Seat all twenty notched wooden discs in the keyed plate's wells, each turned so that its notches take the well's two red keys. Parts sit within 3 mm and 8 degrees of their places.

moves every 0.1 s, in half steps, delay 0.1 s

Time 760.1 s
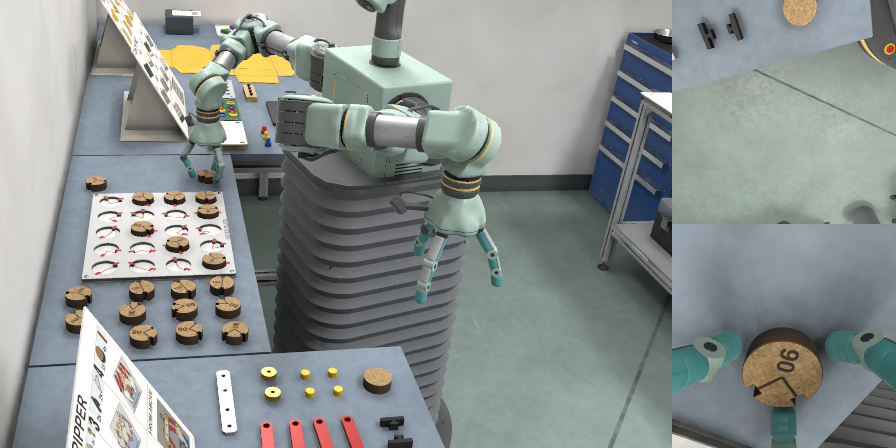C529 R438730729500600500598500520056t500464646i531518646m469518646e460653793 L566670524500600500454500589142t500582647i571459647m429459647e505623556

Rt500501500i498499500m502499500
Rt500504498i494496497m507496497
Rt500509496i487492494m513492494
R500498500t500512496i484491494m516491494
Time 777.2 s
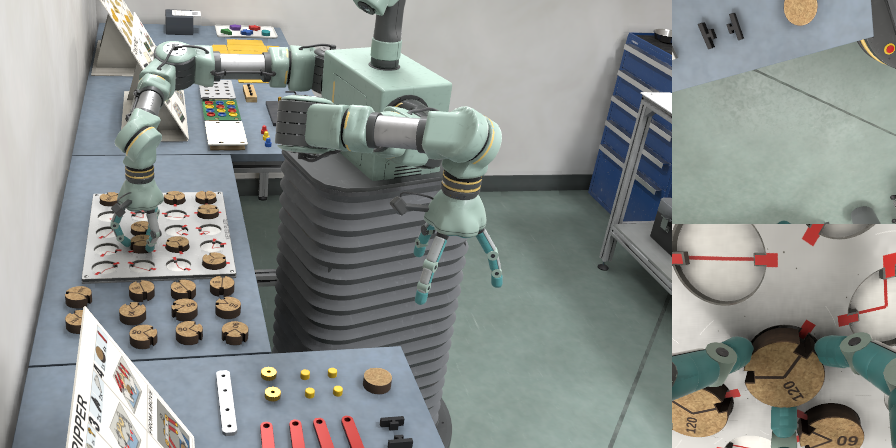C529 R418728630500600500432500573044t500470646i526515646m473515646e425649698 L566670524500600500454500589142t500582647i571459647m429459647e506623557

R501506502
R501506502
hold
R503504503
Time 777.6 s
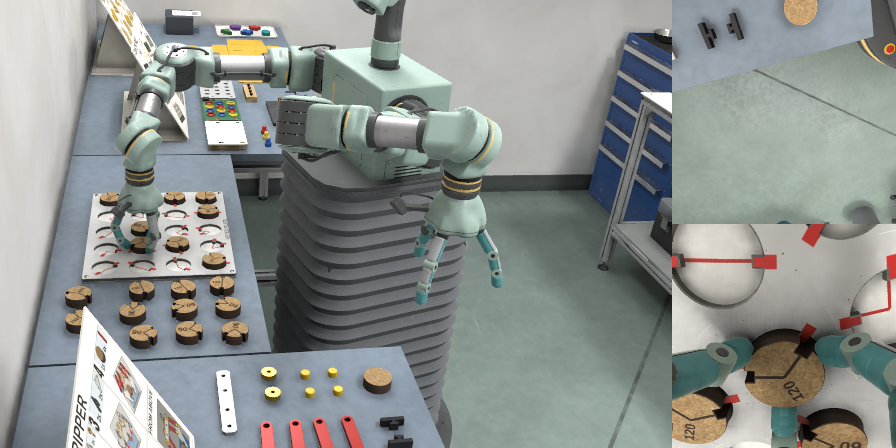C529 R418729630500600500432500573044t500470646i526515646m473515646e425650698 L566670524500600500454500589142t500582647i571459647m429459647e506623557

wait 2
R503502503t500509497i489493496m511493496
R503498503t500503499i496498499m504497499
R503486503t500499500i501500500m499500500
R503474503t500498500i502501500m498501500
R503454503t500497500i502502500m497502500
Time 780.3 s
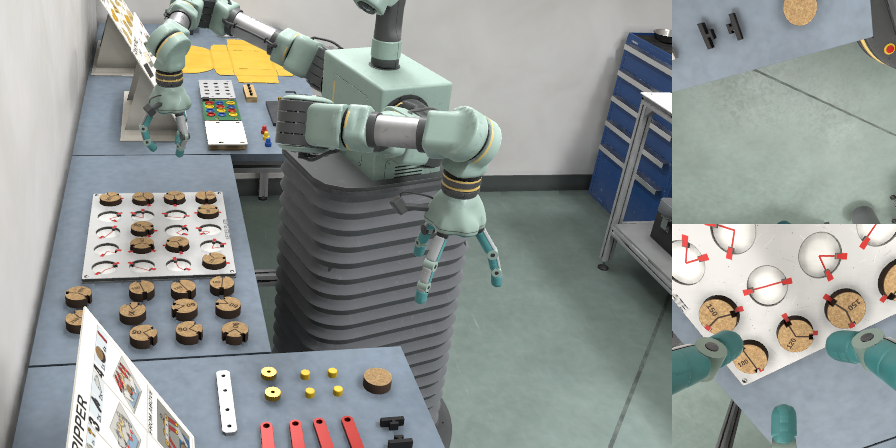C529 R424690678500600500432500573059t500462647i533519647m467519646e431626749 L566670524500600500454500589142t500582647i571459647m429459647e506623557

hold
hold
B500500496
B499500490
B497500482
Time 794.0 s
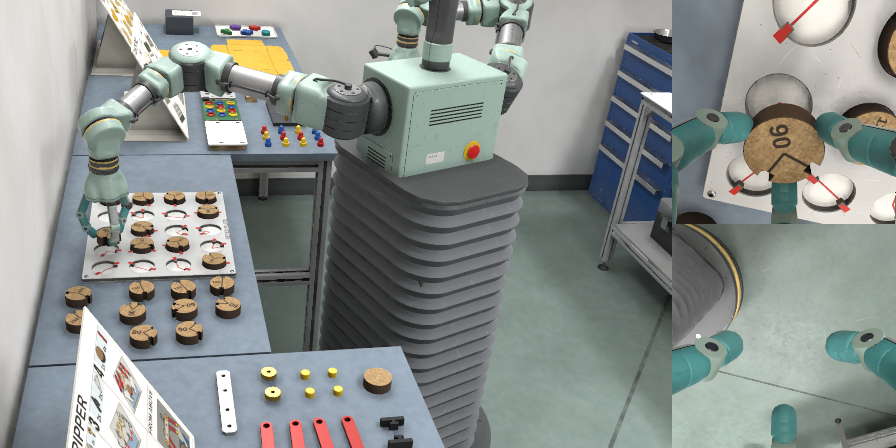C529 R564690795500600500566500575059t500462647i533519647m467519646e635626796 L400722625500600500548500588045t500530646i526485646m474485646e437644681

L496518501
L500510500
hold
hold
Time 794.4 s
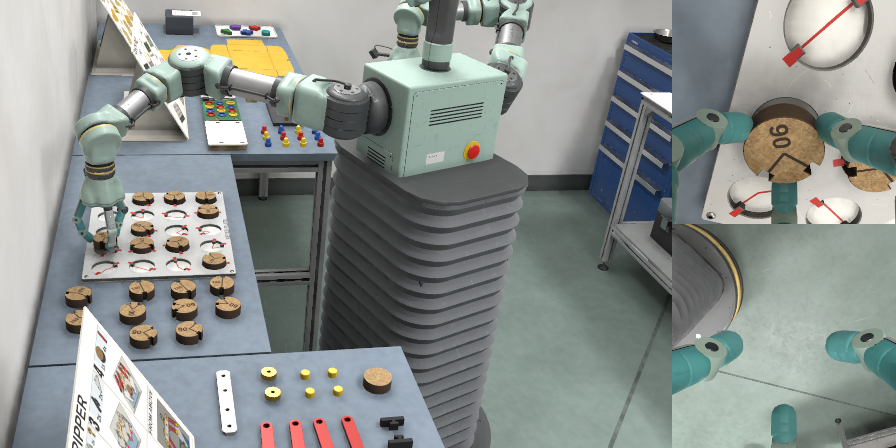C529 R564690795500600500566500575059t500462647i533519647m467519646e635626796 L398725626500600500547500588045t500530646i526485646m474485646e436646681

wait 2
L503496497
L506498498
L506500498
L506502498
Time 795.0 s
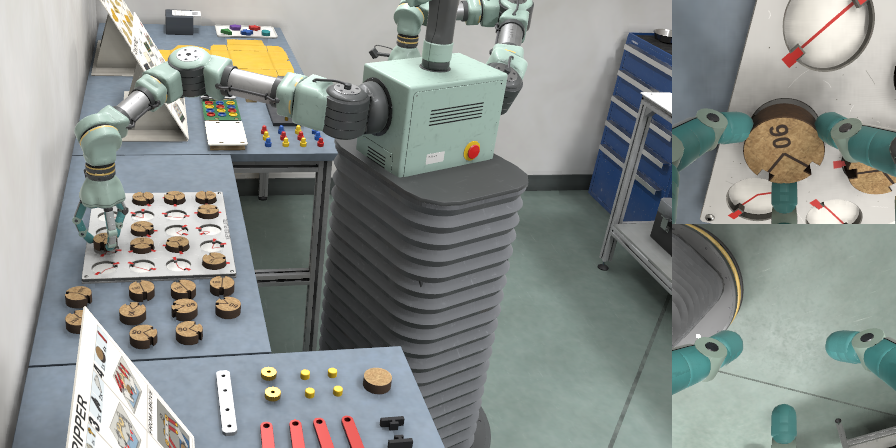C529 R564690795500600500566500575059t500462647i533519647m467519646e635626796 L399725626500600500547500588045t500530646i526485646m474485646e436647681

L503504497
L503506497
L502508499
L503508500
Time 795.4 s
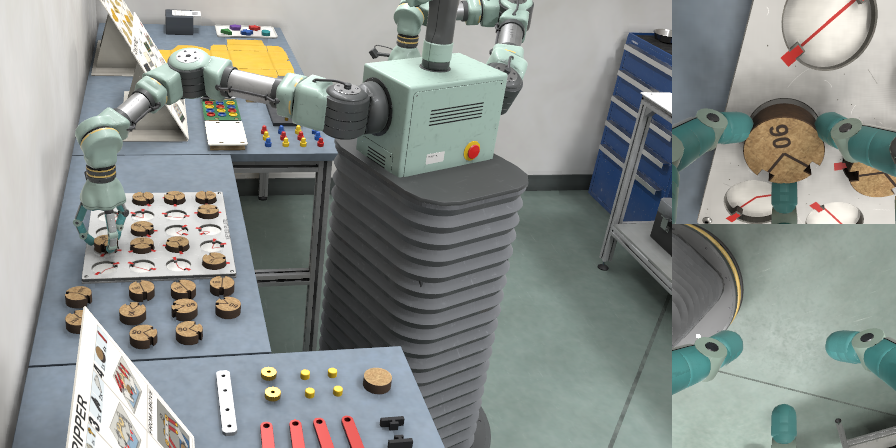C529 R564690795500600500566500575059t500462647i533519647m467519646e635626796 L399727626500600500547500588045t500530646i526485646m474485646e436648681

L502506499
L502506499
L503506497
L504506499i485509494m515508494
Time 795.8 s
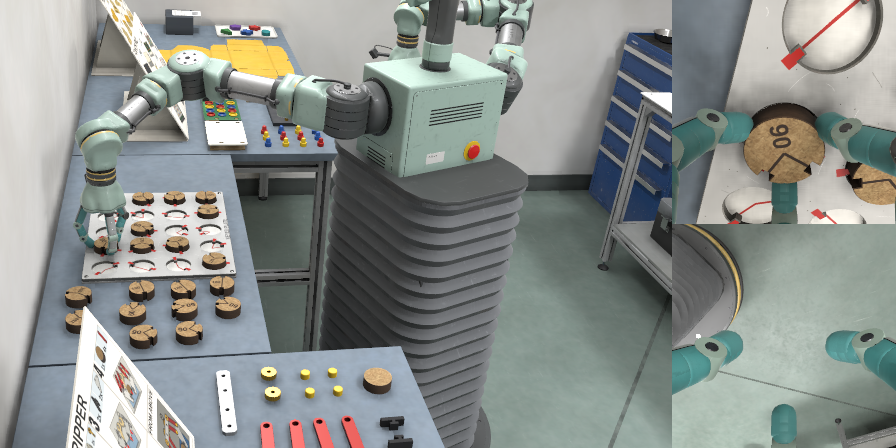C529 R564690795500600500566500575059t500462647i533519647m467519646e635626796 L399728626500600500547500588045t500530646i526485646m474485646e436649681

hold
hold
hold
L503498500t500494498i492504498m508504498
L503494500t500501500i499500500m500500501
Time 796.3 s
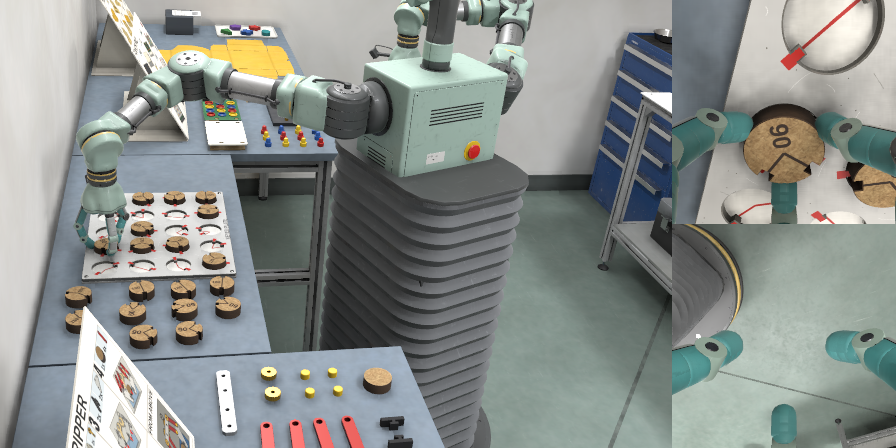C529 R564690795500600500566500575059t500462647i533519647m467519646e635626796 L399729626500600500547500588045t500531646i527485646m474485646e436649681

L503484500t500502500i501499500m499499500
L503472500t500503500i502499500m498499500
L508456494500502500500t500503500i503498500m497498499
L514446480500506500500t500504500i504498500m496497500
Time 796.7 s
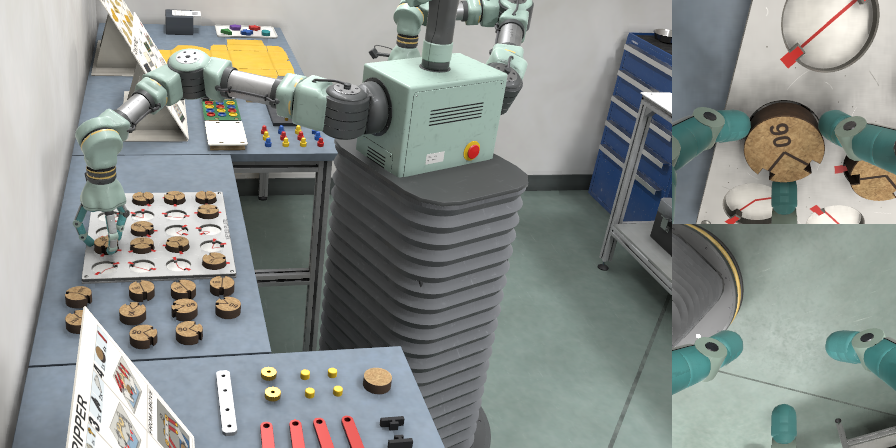C529 R564690795500600500566500575059t500462647i533519647m467519646e635626796 L399726626500600500547500588051t500534646i529483646m471484646e436647681

L528452453500510500500i504498500
L540464424500516500500t500503500m497498500
L549480403500520500500
L551490393500524500500
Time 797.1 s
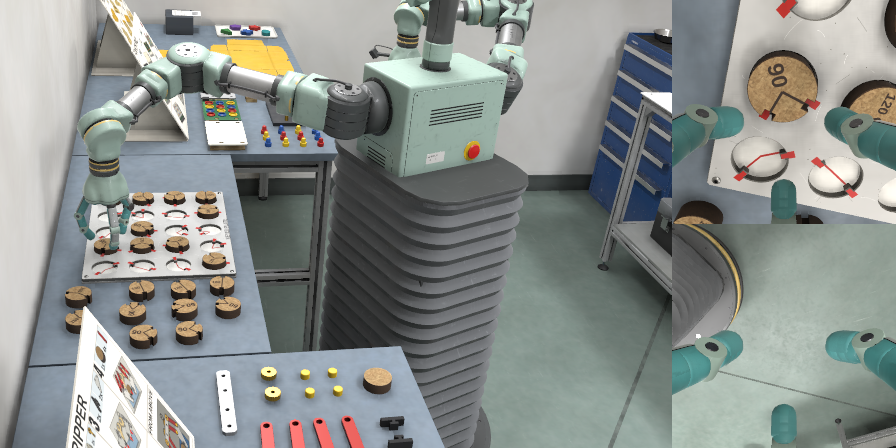C529 R564690795500600500566500575059t500462647i533519647m467519646e635626796 L404719616500600500554500584059t500538646i532482647m468481646e435643676

L554494391500524500500
L556496390500524500500
L559496387500524500500
L559498384500526500500
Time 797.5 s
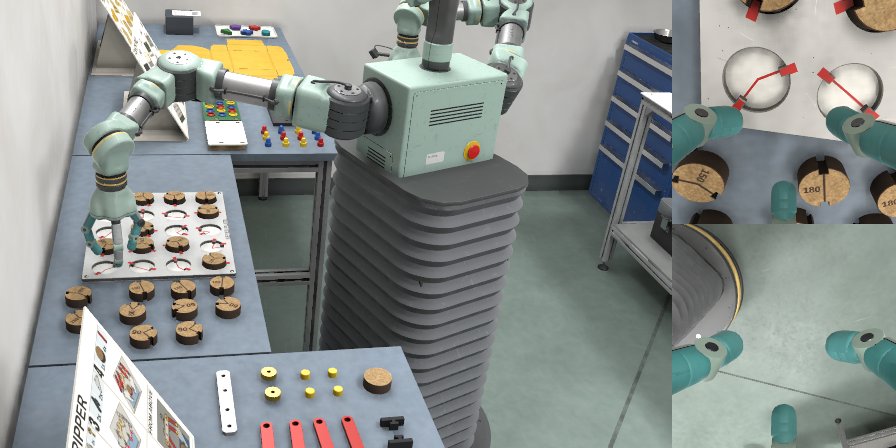C529 R564690795500600500566500575059t500462647i533519647m467519646e635626796 L413719598500600500565500576060t500538646i533481647m467481646e432645663

L556500384500524500500
L550502386500524500500
L545506396500522500500
L543508408498520501500
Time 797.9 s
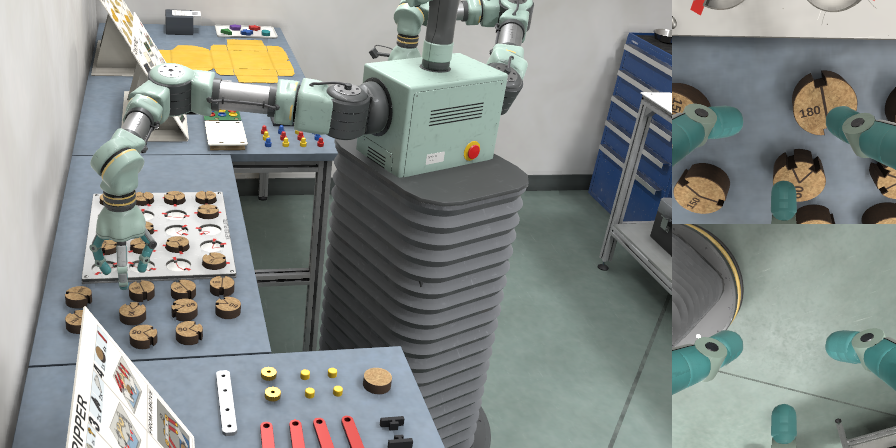C529 R564690795500600500566500575059t500462647i533519647m467519646e635626796 L421720580501600501575499566060t500538646i533481647m467481646e431648647

L537514426498516501500
L531518444498512501500
L523520465
L513518481
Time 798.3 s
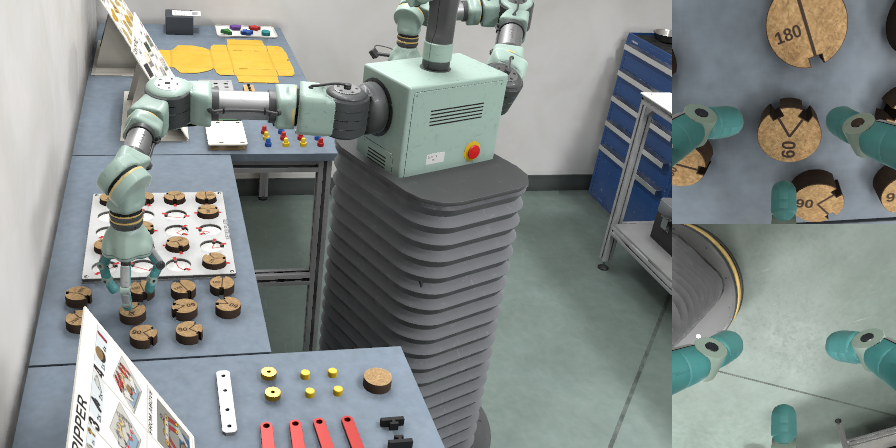C529 R564690795500600500566500575059t500462647i533519647m467519646e635626796 L426723569500600500580500560060t500538646i533481647m467481646e432650637

L506512492
hold
L503500500
hold
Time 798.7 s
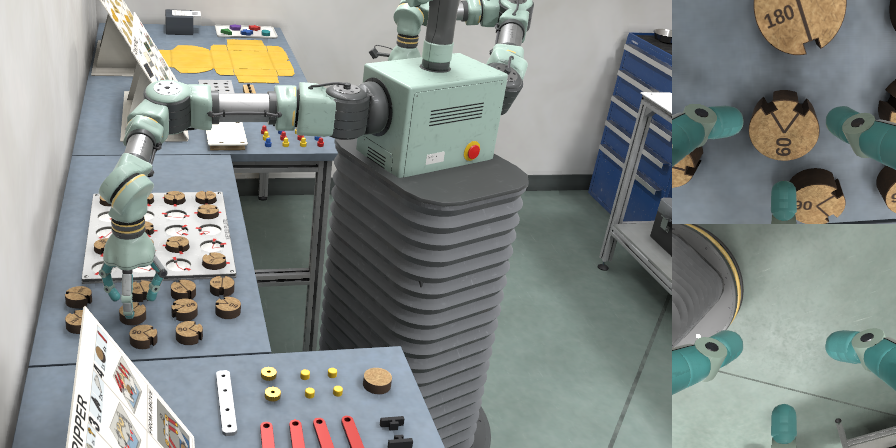C529 R564690795500600500566500575059t500462647i533519647m467519646e635626796 L427725568500600500580500560060t500538646i533481647m467481646e432651636

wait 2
L503502500
L502510499
L502518499
L503522497e502518499
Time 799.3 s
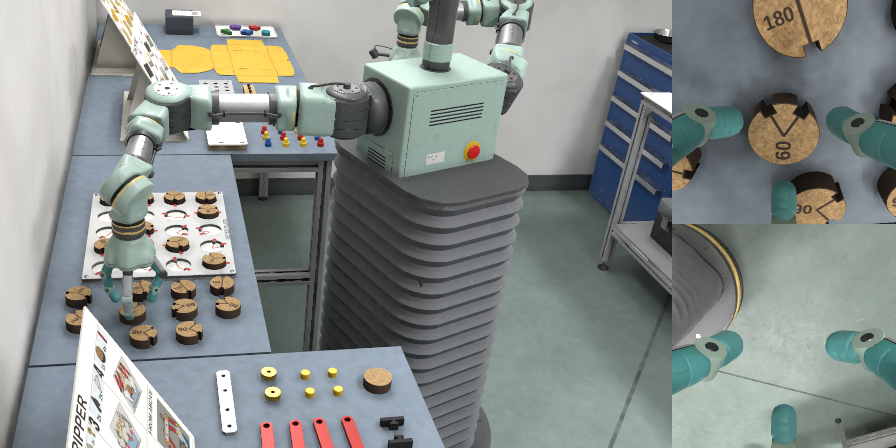C529 R564690795500600500566500575059t500462647i533519647m467519646e635626796 L427726569500600500580500560060t500538646i533481647m467481646e432652636

L503520497
L504516499
L503512500
L503508500
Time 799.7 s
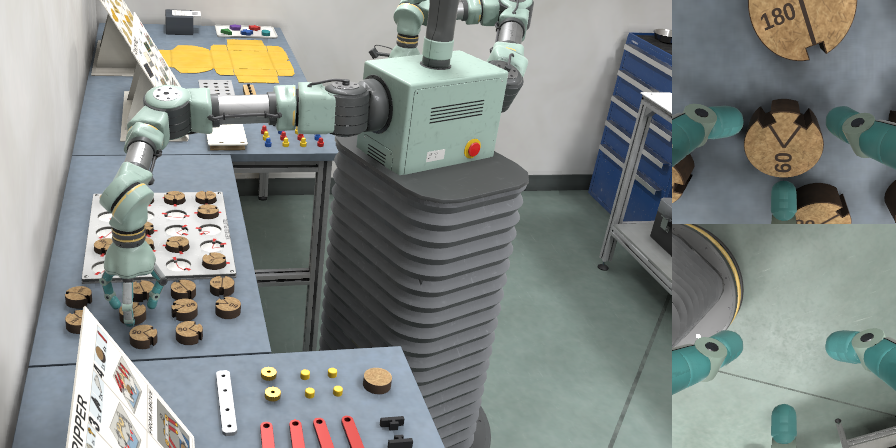C529 R564691795500600500566500575059t500462647i533519647m467519646e635625796 L427730568500600500580500560060t500538646i533481647m467481646e433654636

hold
hold
hold
Lt500496500i496502500m503502500
Lt500489500i490506500m510506500
